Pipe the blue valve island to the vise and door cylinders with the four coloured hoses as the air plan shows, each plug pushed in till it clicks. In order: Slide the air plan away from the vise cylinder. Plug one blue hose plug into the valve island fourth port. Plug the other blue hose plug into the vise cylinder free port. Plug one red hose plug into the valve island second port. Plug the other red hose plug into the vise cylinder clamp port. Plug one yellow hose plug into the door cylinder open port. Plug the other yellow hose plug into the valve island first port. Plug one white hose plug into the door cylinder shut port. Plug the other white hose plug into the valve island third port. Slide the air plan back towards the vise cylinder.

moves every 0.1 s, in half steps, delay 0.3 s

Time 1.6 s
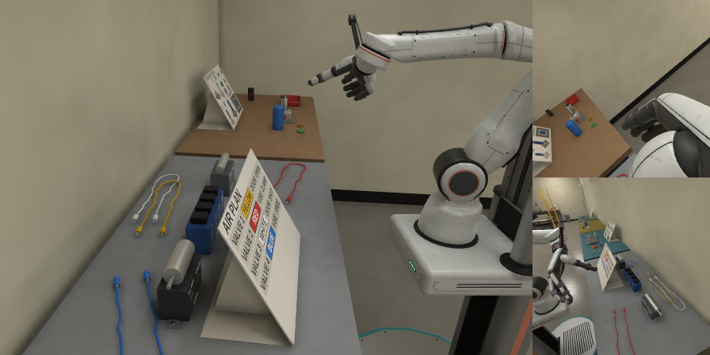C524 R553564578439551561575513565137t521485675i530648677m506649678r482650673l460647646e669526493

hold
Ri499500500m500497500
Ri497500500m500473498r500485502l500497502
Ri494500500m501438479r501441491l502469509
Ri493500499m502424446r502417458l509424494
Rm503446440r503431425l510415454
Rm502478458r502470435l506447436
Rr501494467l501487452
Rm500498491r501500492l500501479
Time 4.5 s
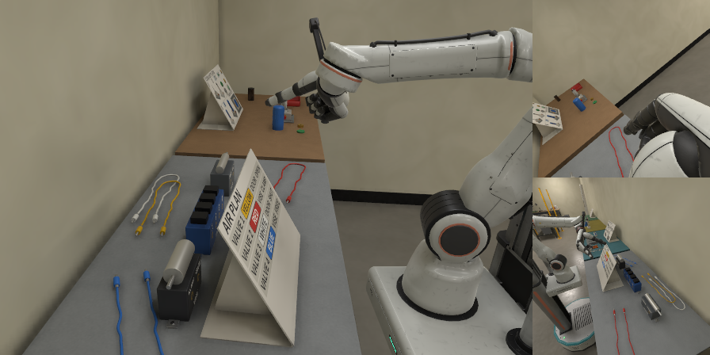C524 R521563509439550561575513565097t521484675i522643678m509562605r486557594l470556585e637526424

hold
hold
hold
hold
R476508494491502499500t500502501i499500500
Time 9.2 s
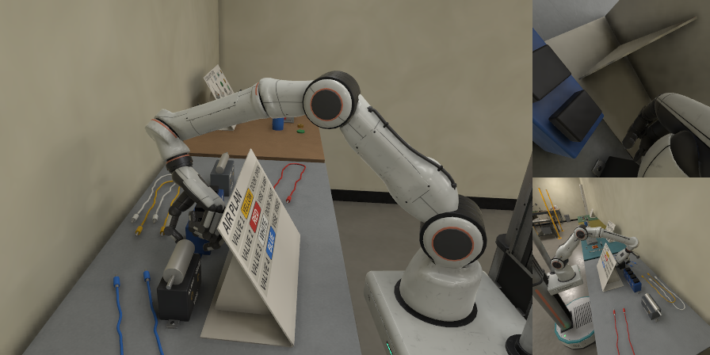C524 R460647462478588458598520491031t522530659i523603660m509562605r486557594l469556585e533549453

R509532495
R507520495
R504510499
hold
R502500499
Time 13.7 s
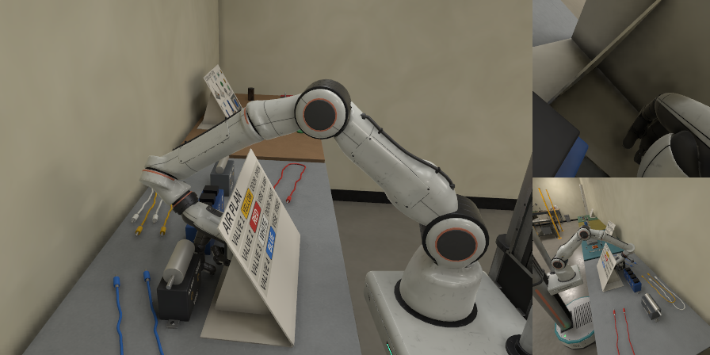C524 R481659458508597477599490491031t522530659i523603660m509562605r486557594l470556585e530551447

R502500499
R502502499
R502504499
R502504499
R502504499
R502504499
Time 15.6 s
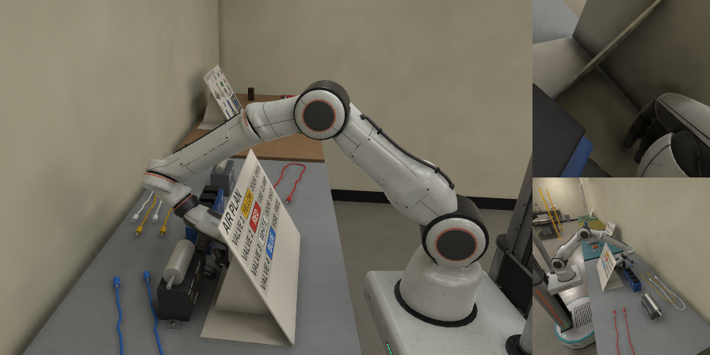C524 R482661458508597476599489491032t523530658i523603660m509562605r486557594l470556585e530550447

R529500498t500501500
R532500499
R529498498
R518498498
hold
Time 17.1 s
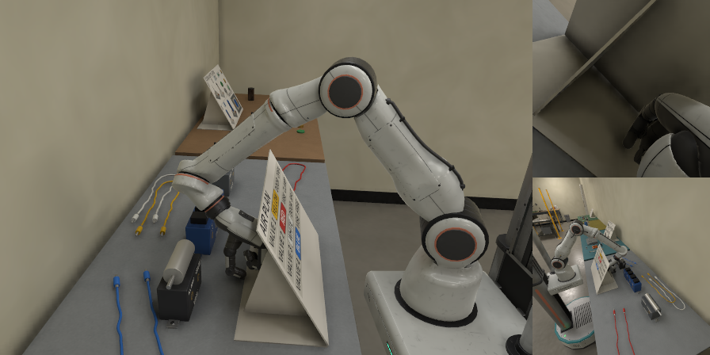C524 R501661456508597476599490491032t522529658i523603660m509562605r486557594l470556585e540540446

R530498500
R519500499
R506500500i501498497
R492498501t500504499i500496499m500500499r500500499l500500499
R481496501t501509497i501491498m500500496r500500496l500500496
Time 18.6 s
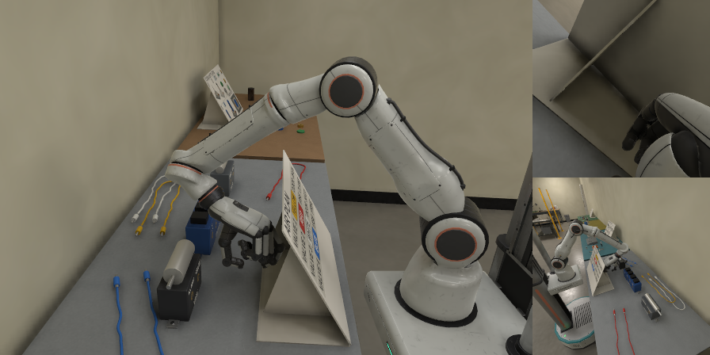C524 R497654457509597476599489491023t524535655i524598656m509562604r486557593l469556584e541539445

R491446503501494504500
R474440510501482508500
R457450516502472510500
R444456521502466512500
R438462523504464511500
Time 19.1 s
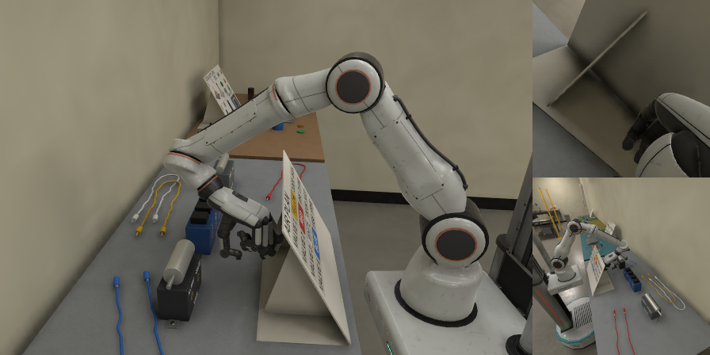C524 R494645458507597477600493498024t524535655i524598656m509562605r486557594l469556584e544536444

R435470522504464511500
R433478520502464512500
R432484518502464510500
R432488517503462509500
R431494510505462509500
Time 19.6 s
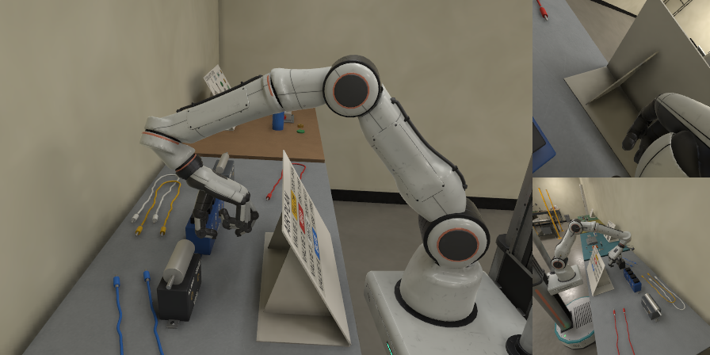C524 R476636464503598481595503530024t524535655i524598656m509562605r486557594l469556584e540539441

R434498505505462507500
R435502496502462506500
R436506489501462504500
R442512481503462503500
R442518476504462501500
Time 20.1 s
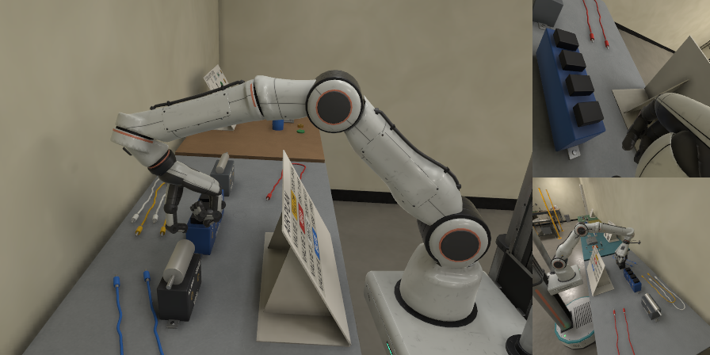C524 R460635467505599484581506559024t524535655i524598656m509562605r486557594l469556584e533545439

R444524476504462501500
R448532474502462499500
R449536472501462497500
R452540469503462497500
R458542466503466497500
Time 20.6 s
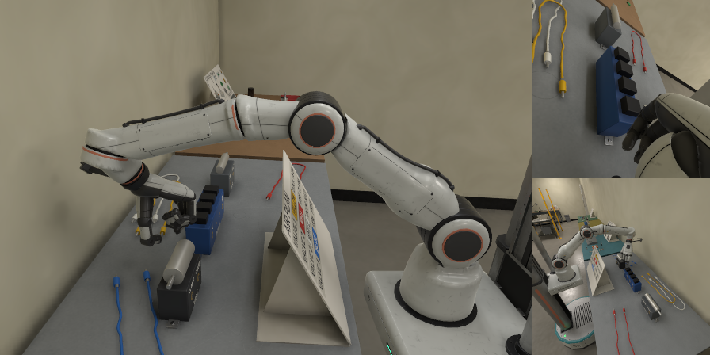C524 R444639462511599488555504583024t524535655i524598656m509562605r486557594l469556584e525554434

R466544466504472499500
R479546478502480499500
R493544488
R501528496501496502500
hold
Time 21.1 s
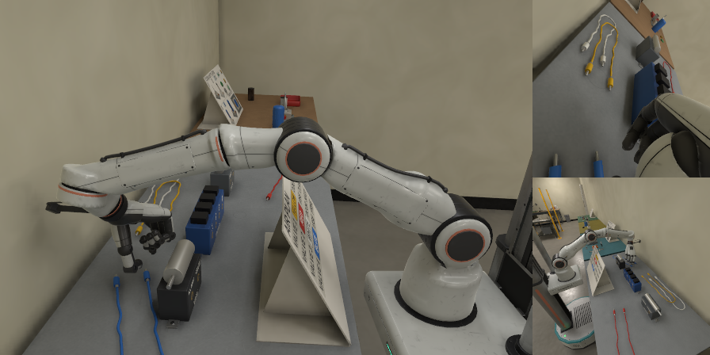C524 R433652454519598495526500597024t524535655i524598656m509562605r486557594l469556584e518566426

hold
hold
hold
hold
R503502501
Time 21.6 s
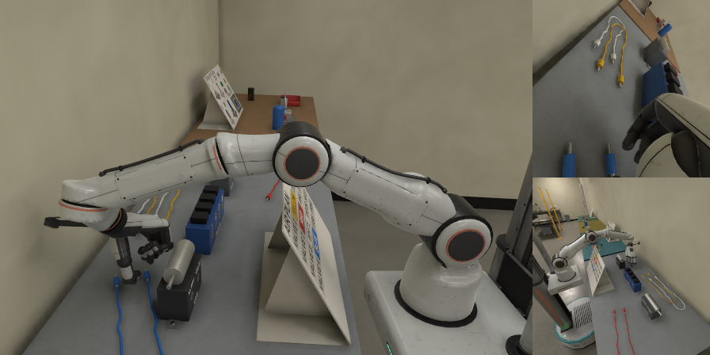C524 R432656453518598496525500597024t524535655i524598656m509562605r486557594l469556584e518566426

R503506503
R505508502
R507508502
R505508502
R505508502
R505510502
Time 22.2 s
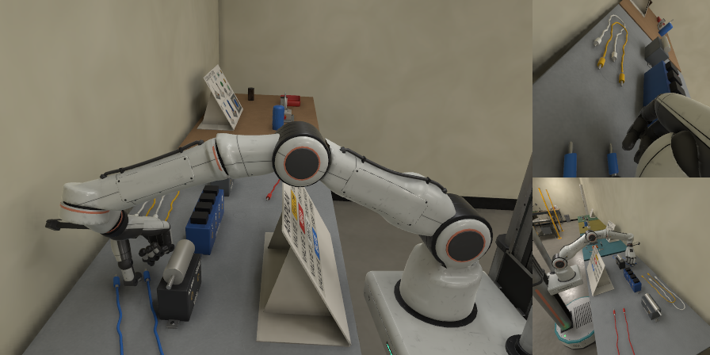C524 R433657454519598496525499597024t524535655i524598656m509562605r486557594l469556584e518567426

R504510501
R504510501
R503508501
R501504502
R501502502
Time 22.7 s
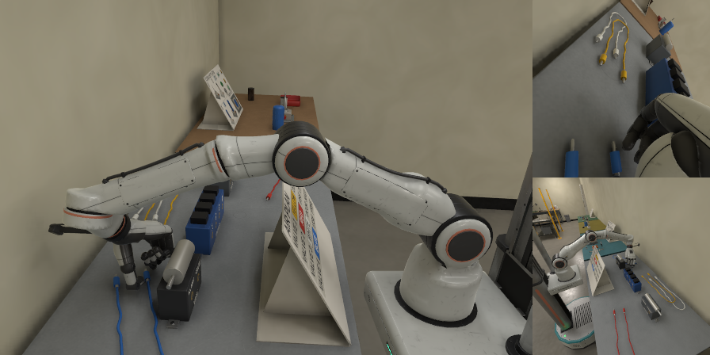C524 R434660454518598496525500597024t524535655i524598656m509562605r486557594l469556584e518566426

R503502501
R503504501
R503504501
R502504499
R502504499
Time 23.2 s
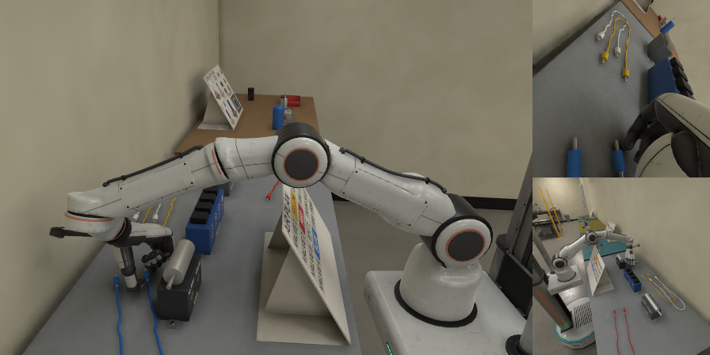C524 R434662454518598496525499597024t524535655i524598656m509562605r486557594l469556584e517567426

R503498501
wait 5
R502498499t500503500i500498500
Rt500506500i500495500
R502500499
Ri500495500
Ri500495500
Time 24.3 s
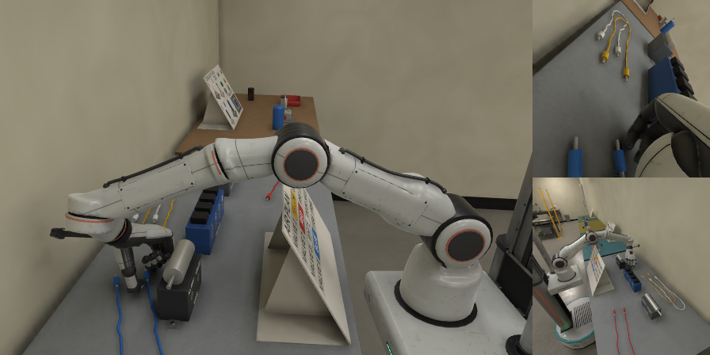C524 R434663454518598496525499597022t524537655i524597656m509562605r486557594l469556584e517567426

Rt500501500
Rt501502500i501495500
Rt501503500i501495500
Rt500503500
Rt500498500i500496501
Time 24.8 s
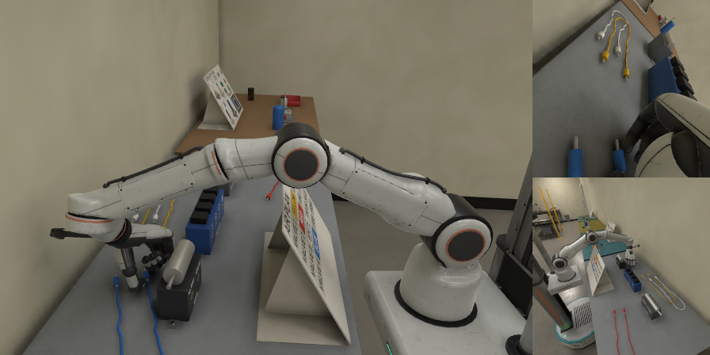C524 R434663454518598496525499597014t524541655i524591656m509562605r486557594l469556584e517567426

Rt501506497i501494497m500500498r500501498l501500499
Rt502516493i503486493m500500496r500500496l501500496
Rt503524489i504480488m500500495r500500496
Ri503484491m500500495r500500496l501501496
Rt502519492i503483492m500500495r500500496l501501496
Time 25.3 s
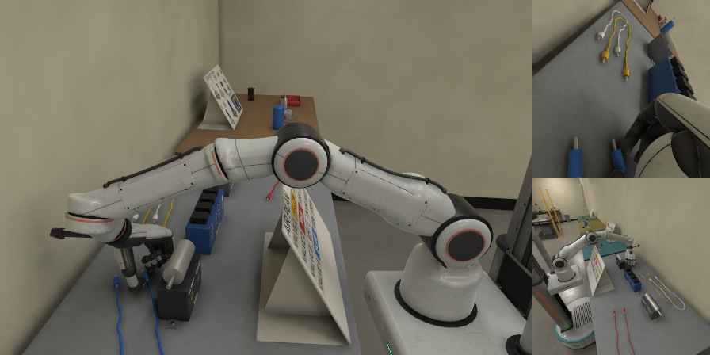C524 R434663454518598496525499597009t525543654i525585656m509562605r486557594l470556584e517567426

Ri502482492m500500496r499500496
Rt503520491i504481491m500500496r499501496l500501497
Ri504481490m500500496r500501496l500501497
Rt503522489i503480489m500500496r500501496l500501497
Ri504480489m500501496r500501496l500501497
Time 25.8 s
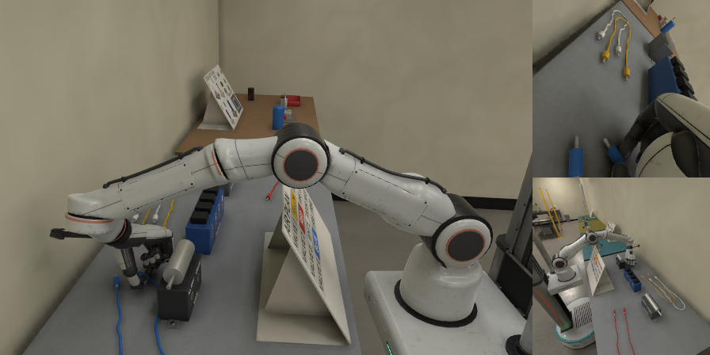C524 R434663454518598496525500597000t525551653i528579654m509562596r486557586l470557577e517567426

hold
Rm500502498r499502498l500501498
hold
hold
R503496501m500500499r500502499
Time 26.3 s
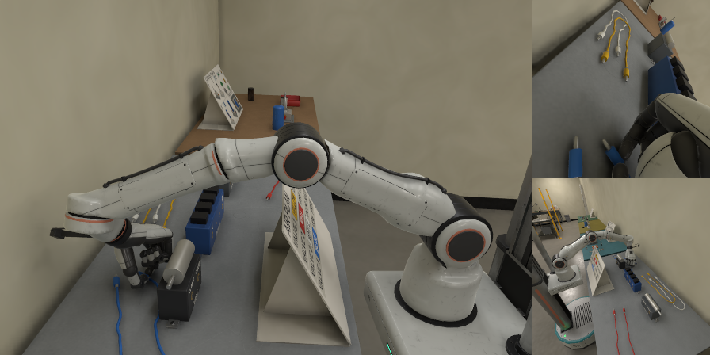C524 R434663454518598496525499597000t524551654i527579655m509563590r486558581l469559573e517567426

R503490501
R503486501
R502484499
R502488499
hold
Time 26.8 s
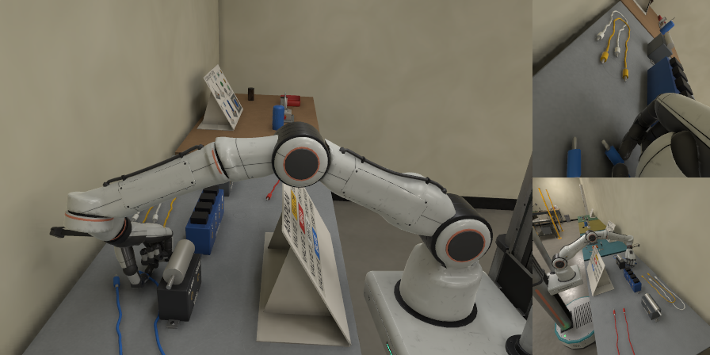C524 R434661454518598496525500597000t524551654i527579655m509564589r486561579l469559572e518567426

hold
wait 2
R504472505498500501500
R510444511496502499500
R526424525491502499500
R543424535487502498500
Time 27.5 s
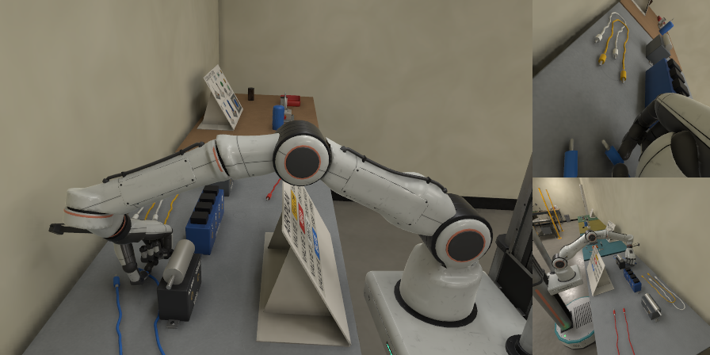C524 R434660454519598496525500597000t524551654i527579655m509564589r486561579l469559572e518566426

R554420542485504499500t505523488
R563422543484504497500
R573430543485502495500
R581440547485500495500
R583454553485498495500
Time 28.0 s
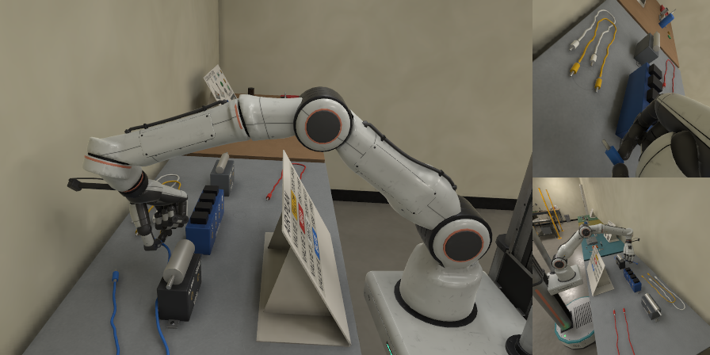C524 R445638463518597484527511596000t525551654i527579655m509564589r486561579l469559572e530548433

R584468561488498496500
R579482571490496497500
R574492579493494498500
R566500587493492498500
R559508591496492499500
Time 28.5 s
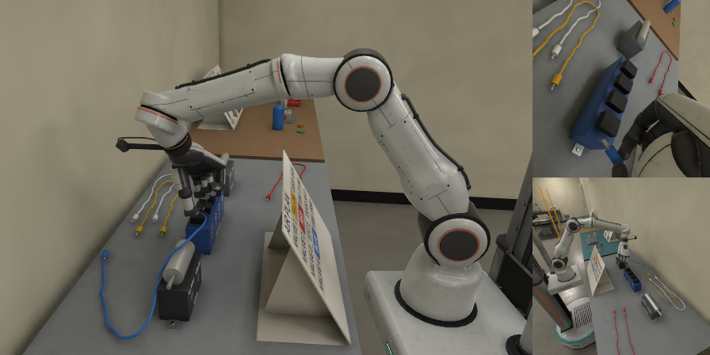C524 R465627475520594472527522594000t525552654i527579655m509564589r486561579l469559572e545535439

R551518592497492503500
R544524592497492503500
R537532595499492504500
R529542596500492506500
R520550589500490506500
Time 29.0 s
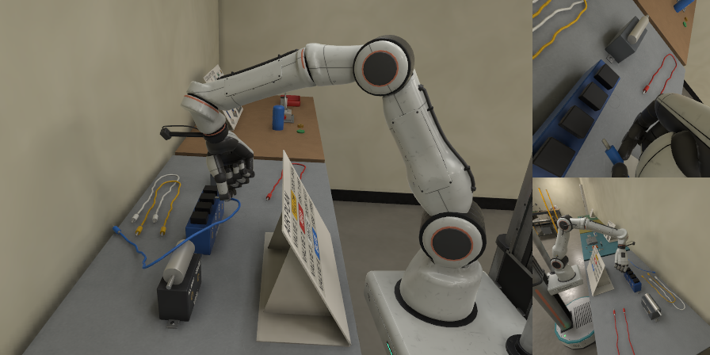C524 R483630501521592467519529594000t525552654i527579655m509564589r486561579l469559572e557529448

R515554586501490508500
R506554574503490508500
R500552559503492508500
R500550534
R501542515503498503500
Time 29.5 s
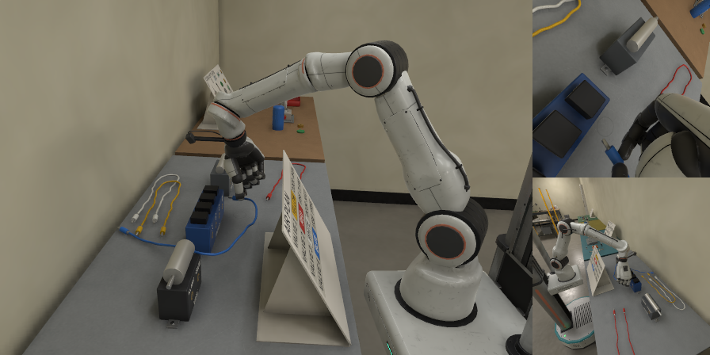C524 R488643524519592466509532594000t525552654i527579655m509564589r486561579l469559572e556532457

R499524503
R499506498503500503500
hold
hold
hold
